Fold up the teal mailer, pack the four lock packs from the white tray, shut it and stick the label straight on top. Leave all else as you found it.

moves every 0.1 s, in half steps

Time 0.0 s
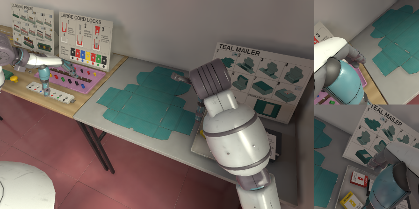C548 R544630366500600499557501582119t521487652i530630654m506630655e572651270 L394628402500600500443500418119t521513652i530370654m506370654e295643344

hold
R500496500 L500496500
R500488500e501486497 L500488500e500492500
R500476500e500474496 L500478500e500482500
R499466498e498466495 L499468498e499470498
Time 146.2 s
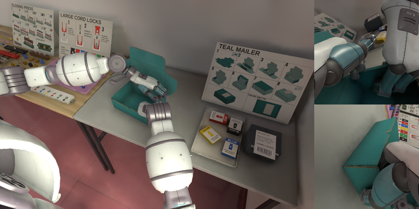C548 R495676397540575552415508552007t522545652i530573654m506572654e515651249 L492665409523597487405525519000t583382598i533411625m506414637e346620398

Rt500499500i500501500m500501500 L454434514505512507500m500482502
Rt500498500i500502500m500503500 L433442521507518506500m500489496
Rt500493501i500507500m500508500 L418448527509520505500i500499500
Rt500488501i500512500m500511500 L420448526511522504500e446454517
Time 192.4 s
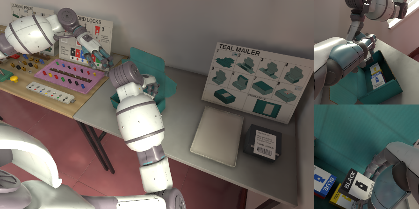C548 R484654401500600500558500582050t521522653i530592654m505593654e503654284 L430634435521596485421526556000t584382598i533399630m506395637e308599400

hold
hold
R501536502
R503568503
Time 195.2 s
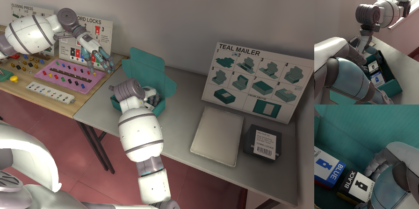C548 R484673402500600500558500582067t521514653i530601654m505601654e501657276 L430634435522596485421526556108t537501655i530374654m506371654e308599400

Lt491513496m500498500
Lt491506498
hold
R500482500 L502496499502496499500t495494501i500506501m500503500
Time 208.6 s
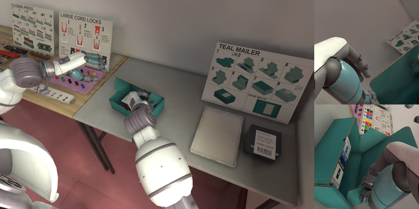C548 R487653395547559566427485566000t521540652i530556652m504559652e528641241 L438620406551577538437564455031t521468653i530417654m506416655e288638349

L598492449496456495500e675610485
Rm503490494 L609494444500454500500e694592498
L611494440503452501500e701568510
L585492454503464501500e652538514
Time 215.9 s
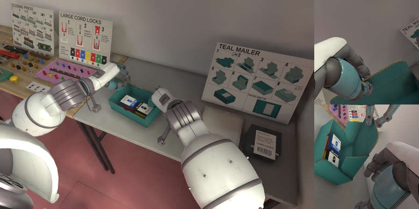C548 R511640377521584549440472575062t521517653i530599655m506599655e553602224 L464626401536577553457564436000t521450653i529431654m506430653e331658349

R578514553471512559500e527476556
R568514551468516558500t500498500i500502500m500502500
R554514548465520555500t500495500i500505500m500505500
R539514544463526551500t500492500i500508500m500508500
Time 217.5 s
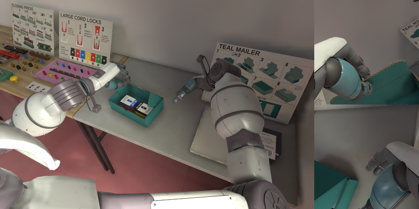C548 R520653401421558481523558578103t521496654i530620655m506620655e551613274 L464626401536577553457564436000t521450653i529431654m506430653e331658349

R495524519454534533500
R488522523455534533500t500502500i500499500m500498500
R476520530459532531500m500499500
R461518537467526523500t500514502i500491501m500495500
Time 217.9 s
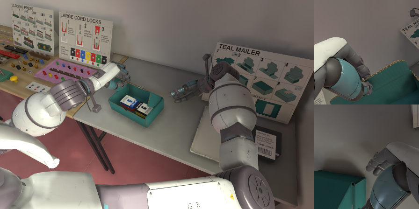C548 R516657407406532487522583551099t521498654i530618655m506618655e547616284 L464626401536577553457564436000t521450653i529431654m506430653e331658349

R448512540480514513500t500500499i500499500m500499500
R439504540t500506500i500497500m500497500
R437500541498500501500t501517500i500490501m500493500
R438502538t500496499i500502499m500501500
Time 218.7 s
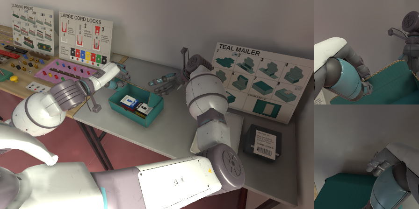C548 R492657423405527487519588544097t521499653i530617654m506617655e537620301 L464626401536577553457564436000t521450653i529431654m506430653e331658349

R472502517
hold
R502500499
hold
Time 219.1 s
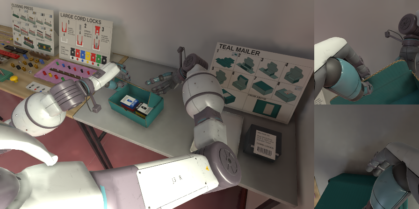C548 R490657424405528487520588544098t521499653i530617654m506617655e536620302 L464626401536577553457564436000t521450653i529431654m506430653e331658349

R498502501498500501500t500503500i500498500m500499500
R494502501496498502500m501500500
R487502499495494502500t500507501i500496501m500498500
R482502499493492503500t500501500i500498500m500497500 L497506499510498493500
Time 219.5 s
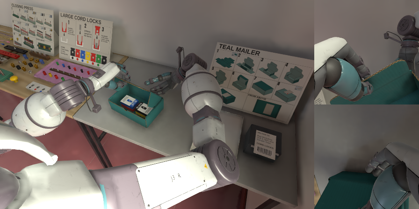C548 R488658424405526484517589542091t521504653i530614655m506616655e535620304 L464626401536577553457564436000t521450653i529431654m506430653e331658349

R482504499493492503500m500499500 L493510494522498486500
R487502499495496502500m500498500 L489516490529498481500
R494500501 L489516490531498480500e452514431
L490518487532498479500e458512429
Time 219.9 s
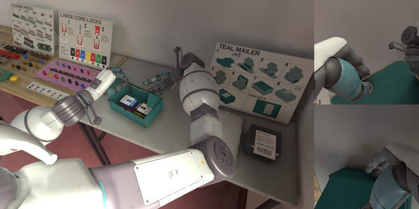C548 R486658423405524481515591540091t521502653i530614654m506614655e533620307 L462628400544560567467580450000t521450653i529431654m506429654e324661338

L492524486532500479500
R500502500 L492534486532500479500
L493546488531500480500
L495562493531500480500e482506449
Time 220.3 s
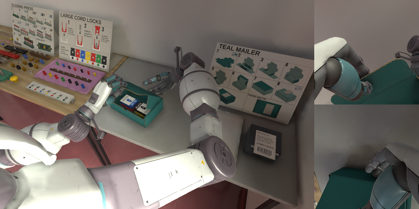C548 R486658423405524481515590540091t521502653i530614654m506615654e533620307 L460633397551537578480593469000t521448652i529430655m506429654e318663323

R500502500500500500500 L502570499529500481500t500495498i500509497m500504499
L506556504519502488500t502494497m500503499
Rm498497500 L508528508508502494500
Rm498497500
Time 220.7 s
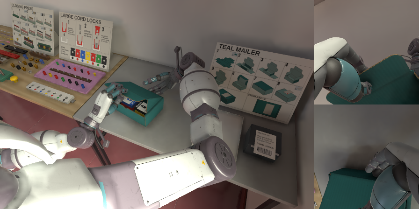C548 R486658424405525482516590540092t521502653i530614654m507615654e533620306 L460640397554524581487597480000t520448651i530430655m506429654e315662322

hold
Rm498496500
hold
hold
Rm498495500 L495504498t502496499i500505498m500502499
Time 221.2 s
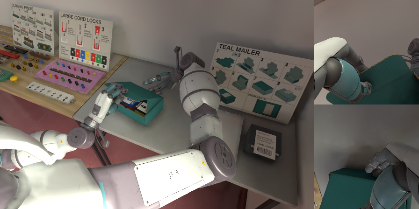C548 R486658424405525482516590541092t521502653i530614654m506615654e533620306 L460640397554524581487597480000t520448651i530430655m506429654e315662322

Rm498495501 L488504492t500499500i500501500m500501500
Rm498495501 L489504494t500501500i500499500m500499500
L496500500499500503500
R497490499 L501482506487502510500t500501500i500500499m500499500
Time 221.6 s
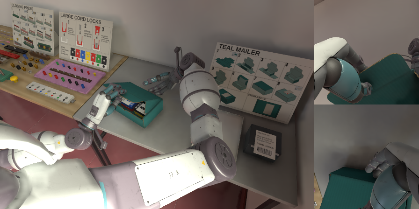C548 R486658423405525481516590540090t521502653i530614654m504612655e533620306 L458641396553526581486597479002t520449651i530428655m506427654e313662321

R497484499 L504464509474504516500t500501500i500499500m500499500e522514451
R500484500 L507452510471504519500t500501500i500499500e537518449
Rm501502499 L506456508471502519500
Rm501503499 L508456514469500520500
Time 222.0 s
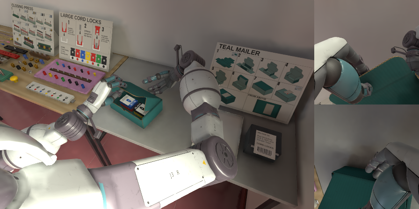C548 R486655423405525481515590540090t521502653i530614654m505611655e534619306 L460633398550548572473588460004t520450651i530427655m506426654e319664315

L513458520467500523500
L514468518470502522500
L510484507t500502501
L504496498t501504501m500501500
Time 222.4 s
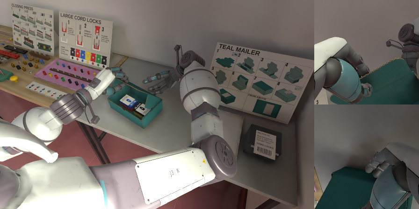C548 R486656424405524481515591540091t521502653i530614654m505613654e534619307 L462629400544564563464577447005t520452652i530427655m506426654e325663331

R498498496 Lt501504501
L500498500500500500500
Lm500502499
hold
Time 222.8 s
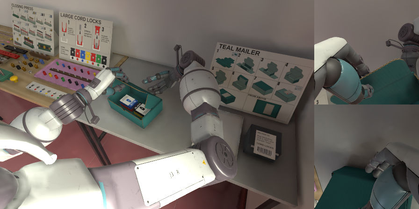C548 R486656423405524481515590540091t521502653i530614654m505613654e534619306 L462628400544564563463577447008t521455653i530427655m506427654e325663331

L500500500
L500498500t500499501i500504500m500500501
L501496502t500497501i500506500
L502496504t501496500i500506499
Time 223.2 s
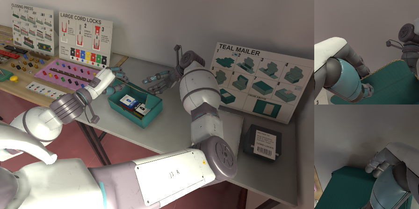C548 R486656423405524481515590540091t521502653i530614654m505613654e534619306 L462628401544564563464577447004t521453654i530430655m506427655e325663331

L502498504t501495500i500501500
Lt501492497i500507497m500504498
L500500500t503478491i499516493m501509496
Lt504467483i499525488m501513494
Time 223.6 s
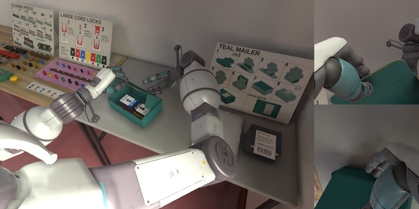C548 R486656423405524481515591540091t521502653i530614654m505613654e534620306 L462628401544564563464577447000t521449652i529432654m506430654e325663332

Lt505465483i499526488
Lt505466483
Rt500503500i500498500m501498500
R493502505504504498500t500502500i500499500m501500500 L497504499511500491500
R484502509505508498500t500511501i500493501m500496501 L496506495522498481500e481512436
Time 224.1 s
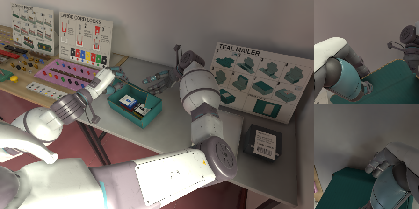C548 R485656424405525483517590541087t521504653i530612654m506612654e534620306 L462628401546560566467580451000t521449652i530433655m506431654e325663330

R477504512507512497500t500502500i500498500m500499500 L494512492529498476500
R477500512505512498500t500501500 L494512492533500475500
R486500508t500508500i500495500m500497500 L495516493532500477500e506516395
Rt500501500i500499500m500499500 L496518495530500478500e502508434
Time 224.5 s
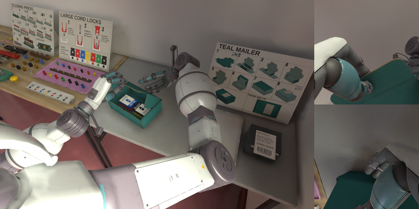C548 R481656426404527490520588542076t521512653i530607655m506609654e533622304 L461629400553537576481593468000t521448652i530432655m506430654e323666311

R498502501496498502500t500498500i500499500m500498500 L498520496526500480500e490498482
L497522497524500481500e477492523
R496500502496498502500 L496522495525500482500e473488549
L496524495523500483500t505468484i499527487m501512494
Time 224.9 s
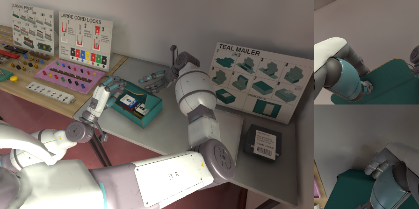C548 R481656426404526488519589540080t521508653i530608655m506609654e533622305 L460632399557517581493599485000t521448652i530432655m506429654e320665312

L498518496515500489500
L500510500507500495500
Rm499498500
L503504503502500499500
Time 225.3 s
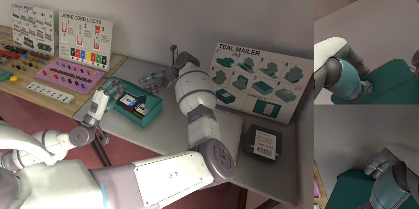C548 R481656426404526488519589541080t521508653i530608655m506609654e533622305 L459633398557511581497599489000t521448652i530432655m507429654e318664317

hold
Rm499497501
L502506505
R499502498 L504512505504500498500
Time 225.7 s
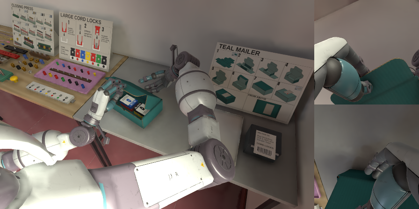C548 R481656426404526488519589541080t521508653i530608655m506609655e533622305 L460633398558511581497599489000t521448652i530432655m507429654e318664317

Rm499497500 L505516507m500513493
L505522507
Rm499496500 L506520508
L506516508
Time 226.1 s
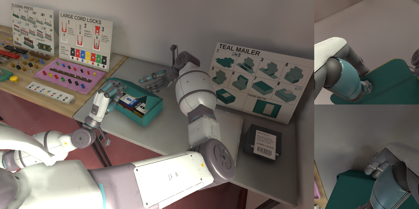C548 R482656427404527488520589541080t521508653i530608655m507610655e533621305 L460635398558509581498600491000t521447651i530432655m506429654e317664319

Rm498495500 L506510508500500500500
Rm498494500
Rm497494499
Rm497493499 L507508510
L507508512508500494500t505470485i499528486
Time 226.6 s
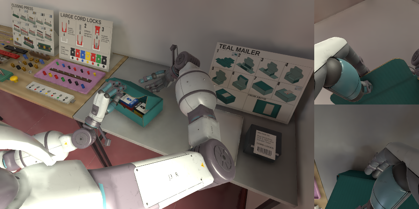C548 R481656427404527489520589542081t521508653i530608655m507610654e533622305 L460636398558508581498600491000t521447651i530432655m506429654e318664319

R497502497m497492500 L508508514519500488500
L509508516525498482500
Rm497491500 L511508515526498480500
L509506511520500485500
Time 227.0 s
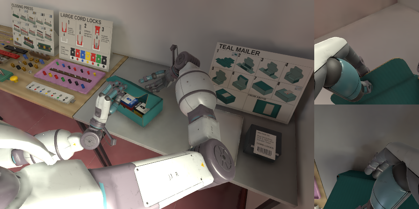C548 R481656427404527488520589542080t521508653i530608655m506609654e533622305 L460636399557490581510599506000t521447652i530432655m506429654e321663328

Rm498492500
Rm498492500 L502504505
hold
Rm499492499
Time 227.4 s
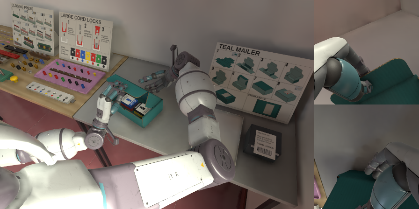C548 R481656427404527488520589542080t521508653i530608655m505609655e533622305 L461635399557484580513599510000t521447651i530432655m506429654e322663330

hold
hold
hold
hold
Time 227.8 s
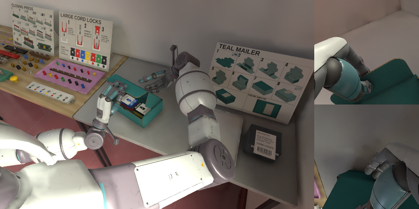C548 R481656427404527488520589541080t521508653i530608655m505608655e533622305 L461635399557484580513599510000t521447652i530432655m506429654e322663330

Rm500492499 L502508504t505473488i499525488
L501514502497500503500t504479492i499521491m500510495
L501516502492500506500t503485495i500517493m500508496
L502516504489500509500t503488496i500515494m501507497
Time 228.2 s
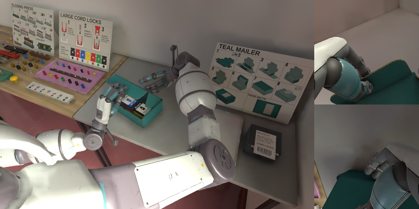C548 R481656427404527488520589541079t521508653i530608655m506608654e533622305 L461637399558488581511599507000t521449652i531432655m505430654e321663329

Rm499492499 L502516504485500511500t502490496i498513494m501506497e492504473
L501518502484500514500t502491497i499512495m500505498
L503516501482500514500t502492497i499511496
L502512504482500514500m500503499
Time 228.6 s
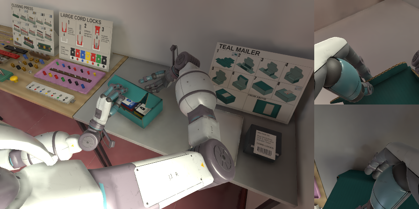C548 R481656426404526488520589541079t521508653i530608655m505608654e533622305 L461640399558502581502600496000t521452653i530432654m505431653e319663324

L502508505487500510500t502491497i499510497
Li500509497m500502499
L502506505t501491497
hold
Rm500493500
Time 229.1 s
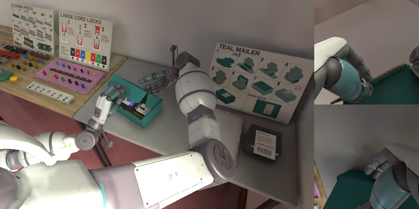C548 R481656426404526488520589541079t521508653i530608655m505607654e533622305 L460640399558506581499600493001t521453653i530432655m505430653e318663321

R497500497502502499500i500501500 L502508505496498506500t501495499i500504499m500501500
R493502494505504498500m500494500 L502512505492498512500t500499500i500499500m500500501
R492502492508504499500 L502516504486500517500t500501500m500499500
L502516504482502519500
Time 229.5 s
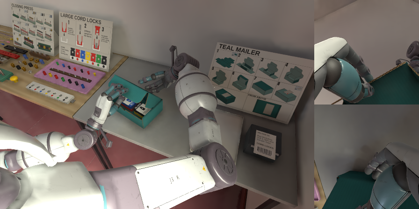C548 R481657426405529491522587544079t521508653i530608655m506606654e534623302 L460642399557513581493599489007t521455654i530429655m505428654e318664318

Rm499496500 L500516504479504518500t500498499m500502499
L500516504479504516500
R495502498 L500516504477504517500t500498498i500500499m500500499
Rm500497500 L500516504477504517500t500500498i500495498m501496499e522510429
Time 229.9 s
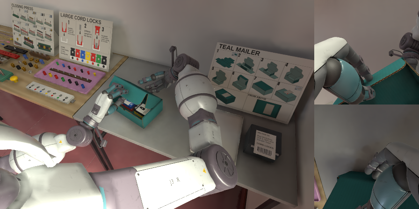C548 R481657426405529492523586545079t521508653i530608655m506607654e534623302 L460644398557529577483596477016t521462655i530426656m505424654e318665309

R492502497 L500516504477504517500t500495497i500499498m501500499e523510438
Rm499497500 L499514503478504514500t500498498i500498498m501498500e516506462
R492504497498498501500m499497500 L501516502480502513500t500499499i499499499m501497501e499500498
R492502497500500500500 L500516500480500515500t500502499i499496499m501493501e485494535
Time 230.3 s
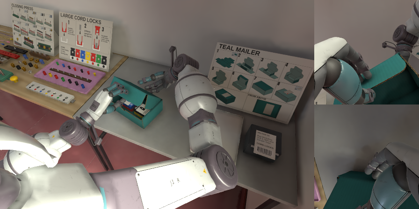C548 R481657425405529492523586545079t521508653i530608655m506607654e534623302 L459646398555544571473590465024t521463653i530420654m506418654e320666301

R494502496502500499500 L497514499479500518500t500503499i500495500m501494501e476490559
R495504493504502500500m499498500 L496514495478502519500t500507500i500492500m500491500e472488567
R495502493506502499500 L495516493477502517500t500509501i500490500m500489500e477486567
R492504492507504497500m499499501 L495518493479500516500t500511501i500488500m500486500e482486563
